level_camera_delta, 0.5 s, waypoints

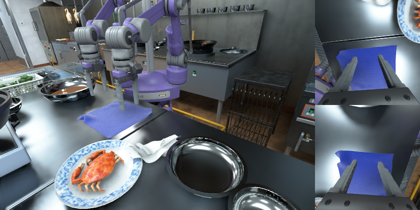R -288 287 725, 0 100 0, 68 0 74, 58. L -121 287 573, 0 100 0, -68 0 -74, 58. Camera 1181, -2 46 89, 100 5 0

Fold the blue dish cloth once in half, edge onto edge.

R495573484500490500500 L498574505500491500500
